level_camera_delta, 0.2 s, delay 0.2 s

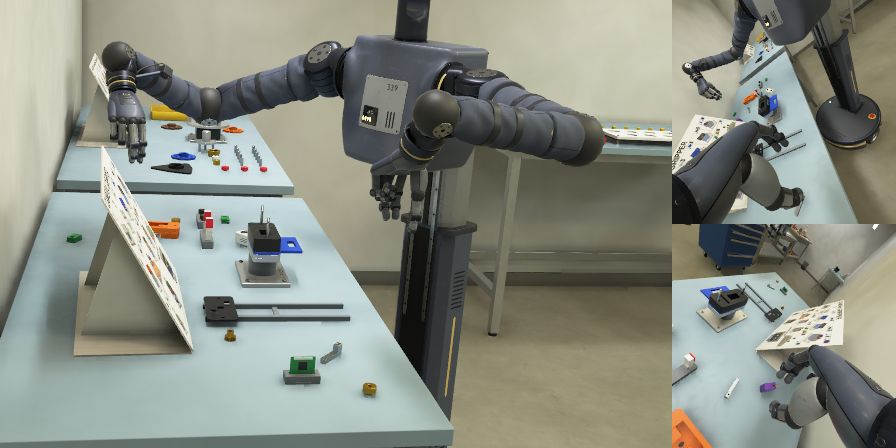R -406 427 1995, 1 100 0, 39 -1 -92, 33, tips 15 22 124, 24 70 126, 6 70 125, -10 40 66, -21 39 60. L 141 402 1527, 0 100 0, 40 0 -92, 63, tips 15 -8 125, 24 -86 125, 7 -86 126, -10 -40 66, -21 -39 59. Base. Camera 1490, 2 27 96, 100 -8 0

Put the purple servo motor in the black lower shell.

R488589429500445501499t500501500i500501499m500500500r500500500l500501499 L500501500500500500499t500500500i500499500m500500500r500500500l500500500 B500500500
